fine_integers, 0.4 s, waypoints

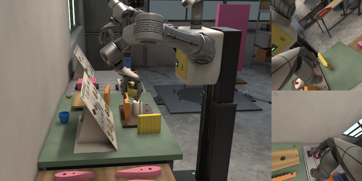R 519 -324 1171, 0 0 -100, 71 -71 0, 51, tips 13 17 134, 26 84 135, 6 84 135, -10 43 71. L 423 186 994, 6 -2 -100, 100 -3 6, 35, tips 14 -25 134, 26 -76 136, 7 -76 135, -11 -43 71. Base. Camera 564 1466 1448, -12 -94 -31, -99 12 1
51920,-32426,117053,-28981,-12049,-78,5063,1314,1731,13377,2565,8409,13535,644,8419,13514,-1032,4340,7139,42334,18568,99432,22108,21533,464,3459,1436,-2507,13431,2605,-7603,13575,689,-7570,13531,-1079,-4305,7097,0,0,0

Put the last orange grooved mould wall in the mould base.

52016,-31102,114155,-30492,-7413,36,4546,1334,1952,13376,2563,8132,13529,643,8175,13510,-1089,4341,7062,42459,23995,100179,22470,21885,48,3441,1414,-2474,13427,2602,-7600,13577,692,-7596,13487,-1078,-4320,7062,5,7,2
